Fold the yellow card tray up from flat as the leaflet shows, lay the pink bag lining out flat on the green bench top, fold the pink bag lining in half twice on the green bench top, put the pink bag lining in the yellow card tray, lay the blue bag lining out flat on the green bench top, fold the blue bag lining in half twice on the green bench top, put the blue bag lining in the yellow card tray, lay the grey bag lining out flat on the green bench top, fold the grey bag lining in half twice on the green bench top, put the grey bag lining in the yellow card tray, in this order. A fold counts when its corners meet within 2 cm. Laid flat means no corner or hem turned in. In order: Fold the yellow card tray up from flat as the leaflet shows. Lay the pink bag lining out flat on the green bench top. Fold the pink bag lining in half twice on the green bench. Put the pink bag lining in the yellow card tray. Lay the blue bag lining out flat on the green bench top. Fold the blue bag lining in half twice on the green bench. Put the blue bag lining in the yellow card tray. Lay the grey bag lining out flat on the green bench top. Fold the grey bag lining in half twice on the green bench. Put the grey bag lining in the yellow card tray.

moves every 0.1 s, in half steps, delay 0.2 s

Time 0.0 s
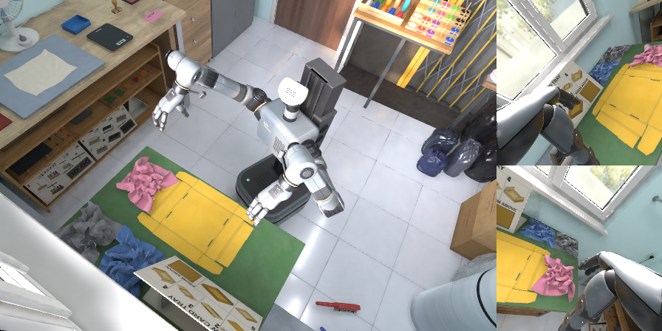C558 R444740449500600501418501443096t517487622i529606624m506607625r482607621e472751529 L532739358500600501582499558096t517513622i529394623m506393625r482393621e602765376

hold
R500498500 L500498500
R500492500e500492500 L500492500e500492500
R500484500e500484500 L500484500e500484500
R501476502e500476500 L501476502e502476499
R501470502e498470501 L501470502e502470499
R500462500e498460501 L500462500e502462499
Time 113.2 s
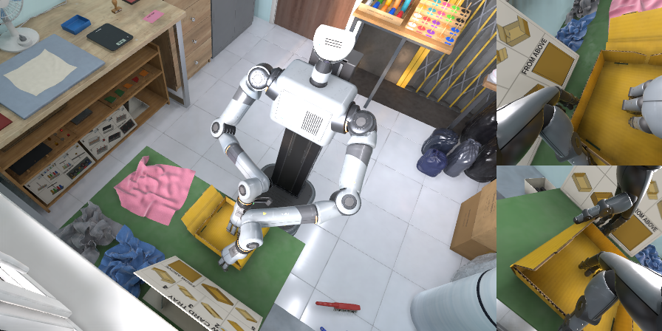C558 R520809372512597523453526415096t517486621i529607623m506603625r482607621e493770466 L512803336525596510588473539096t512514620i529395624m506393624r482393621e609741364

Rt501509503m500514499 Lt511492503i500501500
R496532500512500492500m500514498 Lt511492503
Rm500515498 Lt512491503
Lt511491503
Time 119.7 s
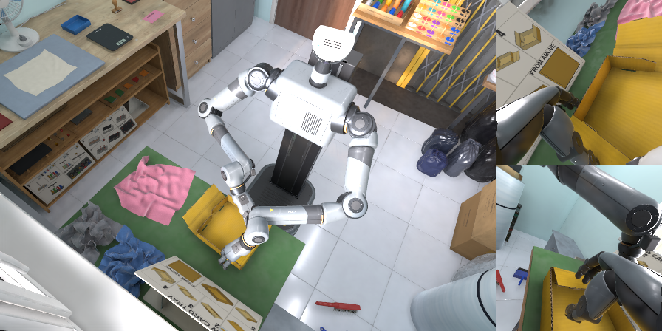C558 R528797370522594472542465416052t517512624i527581625m506581624r484581621e476760488 L511804338517598508588481543096t517511622i528404626m506393624r482393621e612743364

R510518493483480497500
R514534489490488498500 Li500502501
R520544486
R520544486
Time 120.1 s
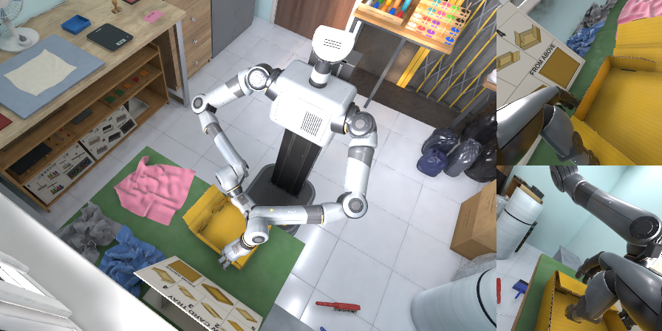C558 R531799369529589464555454430052t517512624i527581625m506581624r484581621e472755485 L511804338517598508588481543096t517511622i528404626m506393624r482393621e612743364

R511528490
Rm500500501
R501512502 Lt500503500i500501500
Lt500504500i500500499
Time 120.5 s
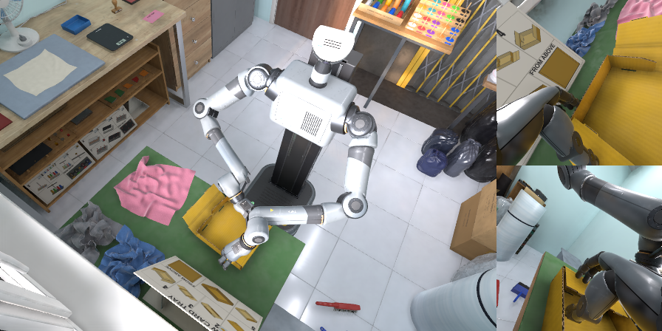C558 R534805367530588462556452432053t517512624i527582625m506582624r484581621e474757482 L511805338516598508588482543093t517508622i528404626m506393624r482393621e612743364

Ri500498500m500498501 Lt500504499
Lt500502500
Li500502501
Ri500497500m500498501
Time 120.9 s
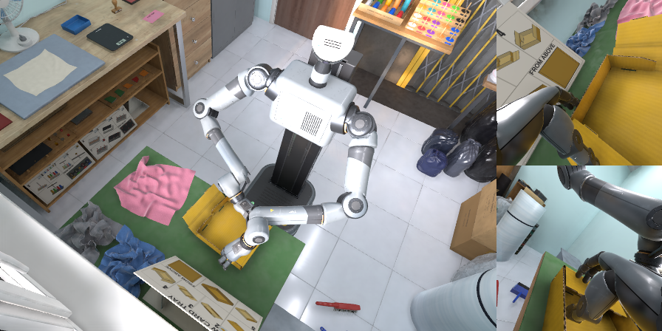C558 R534805367530588462555452432054t517512624i527582625m506582624r484581621e474757482 L511805338516598508588482543096t517512622i528403625m506393624r482393621e613743364

Li500504501
Rm500498501 Li500503501
Rm500498501 Li500502500
L502492499500502500500t500491502i500501501m500504500r500504500
L507462501499506503500t500489501i500497499m500509500r501509500
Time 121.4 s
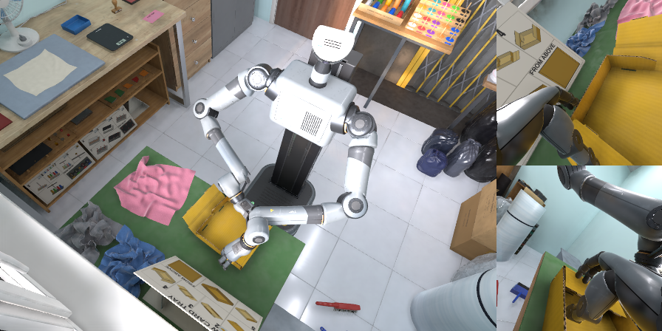C558 R534805367530587462555452432053t517512624i527581625m506582625r484581621e474757482 L511805338516598508588482543096t517513622i528404626m506393624r482393621e613743364

Rm500498500 L512438501499512507500t500488501i500497499m500512500r501512500e530472483
L521450503499520512500t500488500i500497499m500512500r501512500
L530476503501526515500t500487500m500512500r501512500
Rm500497500 L535492503501530515500t500488500m500512500r501512500
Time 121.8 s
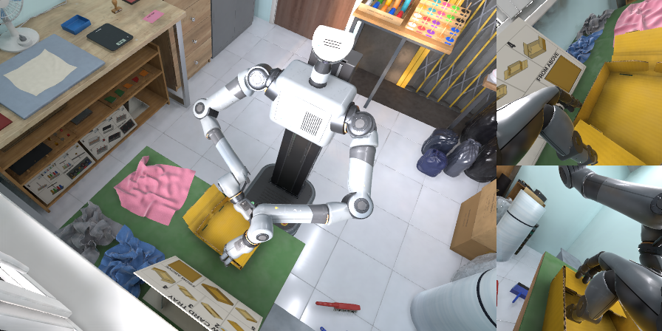C558 R534805367530587462555451432053t517512624i527581625m506582625r484581621e474757482 L513795338512599505592487536079t517500623i528403626m506405624r483405621e619739362

Ri500498500 L532492502499532516500t500495500m500511500r501510500
L533492504499532516500t500496500m500505500r500505500
L533492504500530518500t499500500m500499500r500496500
L533492504499530516500t500489500i500504501m500501500
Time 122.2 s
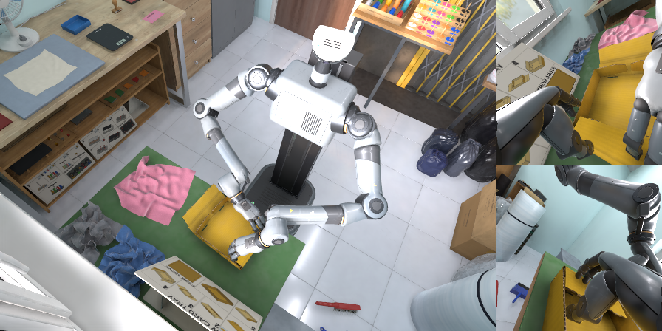C558 R534805367530587462555451432052t517512624i527581625m506581625r484581621e474757482 L521793339499600503599500511064t517489623i528400625m506417624r484418621e631739362

L534492501499530516500t500499500i500500499m500502500r500502500
L532492502501530515500i500505499
L532494502501530515500i500505498
L528498502501532515500
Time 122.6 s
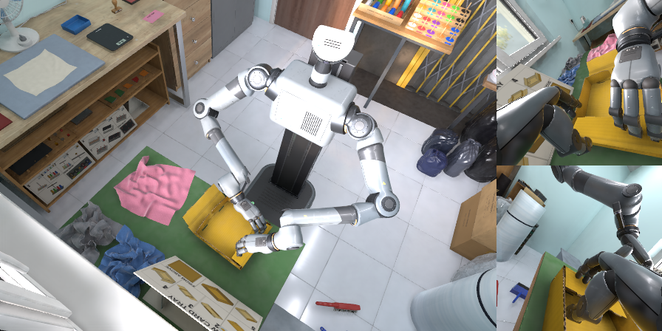C558 R534805367530587462555451432052t517512624i527581625m506581625r484581621e474757482 L527791340489599503599511491058t517486624i528404626m506418624r484417621e640737363

L521504501500534513500i499506499
L509514500500534509500i499510500
L497522499503534505500t501489499i500506500m500503499
L490528498502534504500t502475496i499511500m500507499
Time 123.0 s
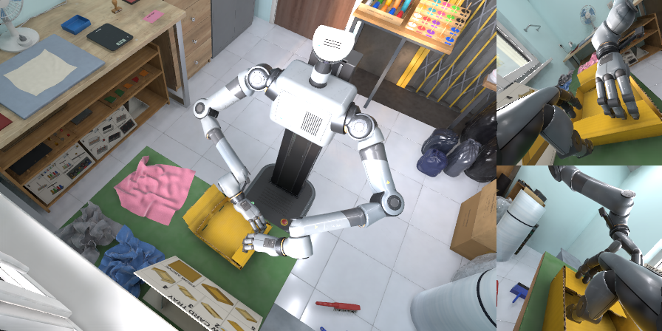C558 R534805367530587462555452432052t517512624i527581625m506581625r484581621e474757482 L531792341480598507592521468055t517488623i527413625m506419624r484419621e642739364

L488530499501534502500t500501500i500502500m500499500
L489534501500530500500i500502500m500497501
L492540502500524500500m500496501
L493544504498514496500
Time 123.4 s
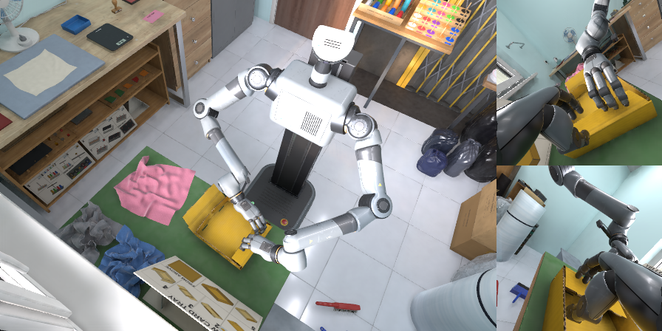C558 R534805367530587462555452432052t517512624i527581625m506581625r484581621e474757482 L529798341481597513581523447044t517480623i527420625m506420624r484419621e631743363

L495538504497504495500e482504500
L499522503
hold
Ri500498501
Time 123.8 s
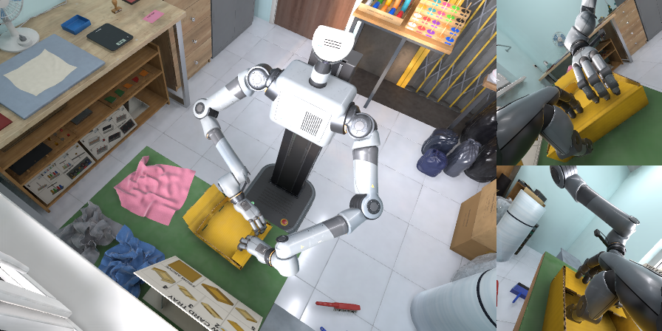C558 R534805367530587462555452432052t517512624i527581625m506581625r484581621e474758482 L528805342483598513578521441051t517487623i527419625m506419624r484419621e626744364

hold
R498502501
R492468506
R479432512504500505500
R463424520512500510500i500501499m500502500 L500504500
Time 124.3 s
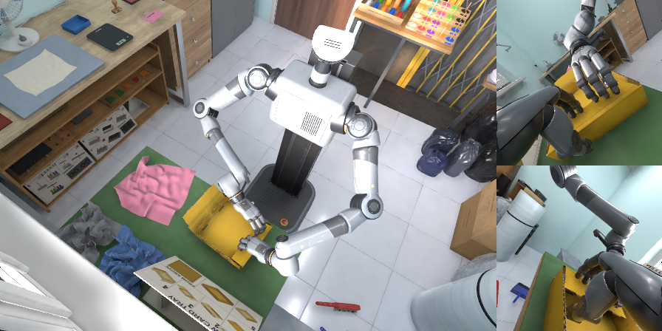C558 R534804367530588463555452432051t517512624i527580626m506579625r484581621e473757483 L528805342483598513578521441051t517487623i527419625m506419624r484419621e627744364

R451434524521500516500
R443444524525498519500e460428495
R436450524523498520500e462424499 L503504501
R426462527519496515500 L504504505
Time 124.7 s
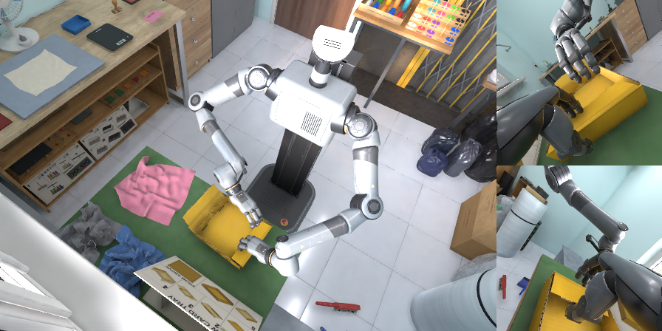C558 R525790372522593472559464428052t517512624i527580625m506580625r484581621e465745485 L528805342483598513578521442051t517487623i527419625m506419624r484419621e627744364

R417472531513494509500 L507506510m500501500
R411478532506492504500 L510506515
R409484533503492501500 L511506517
R411488532502492499500 L511506517
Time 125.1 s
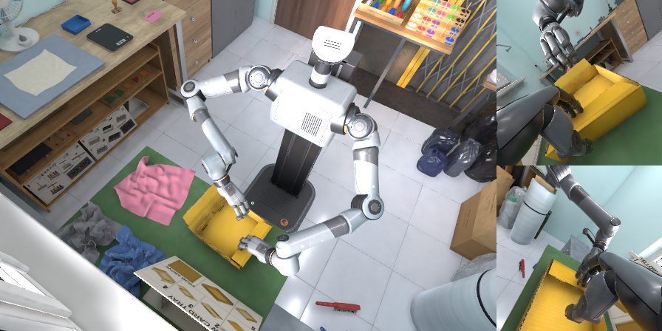C558 R508782378513598484564479426052t517512624i527581625m506581625r484581621e460732489 L528805343483598513578521442052t517487623i527419625m506418624r484419621e629745364

R410488530500490500500 L511506514m500502501
R408488531500490500500 L511506514
R411492532501490497500 L510506515
R415506535497490495500
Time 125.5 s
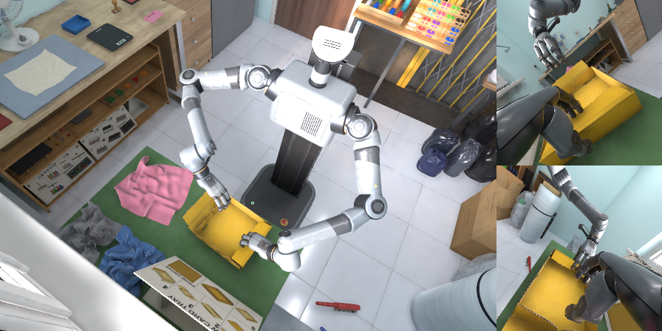C558 R486779386514598485570479431052t517512624i527581625m506581625r484581621e460728497 L530805347483598512578521442052t517487623i527419625m506418625r484419621e632745365

R422520536493488490500 L504506505m500503500
R423528538492486488500
R424528537491486486500e505520497
R424528537489486487500e505518491 Lm500503499
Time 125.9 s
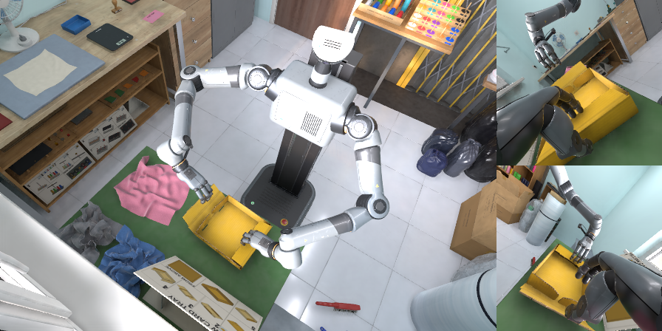C558 R471781393521596482573473437052t517512624i527581625m506581625r484581621e461730500 L531805348483598512578521442052t517487623i527419625m506418625r484419621e633745365

R433526535491486491500
R460518522496492495500
Lm500503500
hold
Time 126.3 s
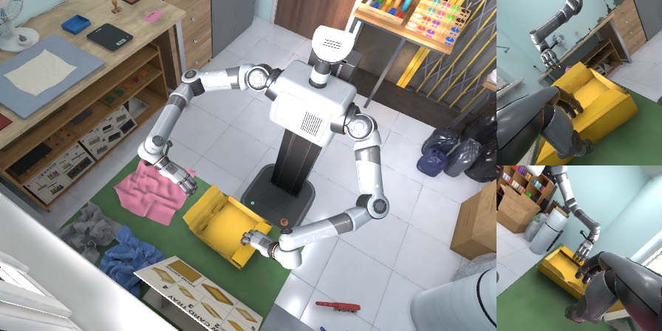C558 R457787401530593478576463447052t517512624i527581625m506581625r484581621e461734497 L531806348483598513578521442052t517487623i527419625m506419624r484419621e633745365

hold
hold
hold
R499500498
